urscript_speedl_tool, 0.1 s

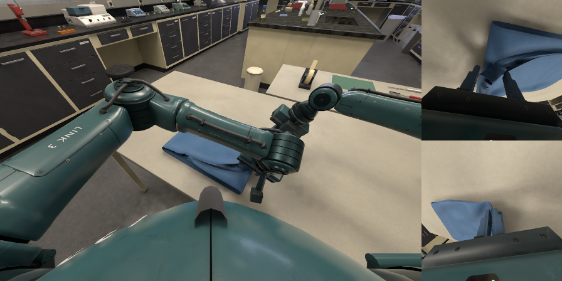R 218 384 366, -38 91 18, 79 42 -45, 5. L 128 397 242, -1 91 42, -82 -25 52, 52. Base. Head 0 48. Camera 451, 0 74 67, 100 0 0

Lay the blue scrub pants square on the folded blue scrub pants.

speedl(in_tool([0.000, 0.000, 0.000, 0.00, 0.00, 0.00]), a=5) # right
rq_move(238) # right
speedl(in_tool([0.001, -0.006, 0.020, 0.01, 0.05, -0.04]), a=5) # left
rq_move(134) # left
set_base([0.000, 0.000, 0.00])
set_head([0.00, 0.00])
